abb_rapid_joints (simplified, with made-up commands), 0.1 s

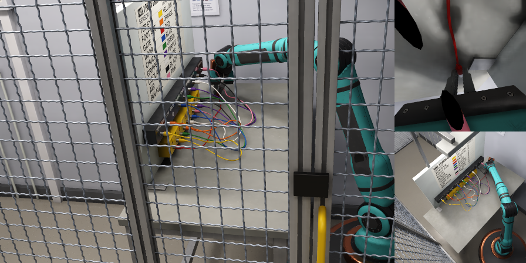R joints 14 18 87 -8 47 35, 903 -235 27, 42 -21 -88, 67 73 14, 13. Camera -253 1452 901, 54 -70 -47, -82 -57 -9
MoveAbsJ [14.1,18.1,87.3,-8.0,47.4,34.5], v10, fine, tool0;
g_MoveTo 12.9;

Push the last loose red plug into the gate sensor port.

MoveAbsJ [17.5,16.8,85.3,-0.8,49.2,20.1], v300, fine, tool0;
g_MoveTo 0.1;
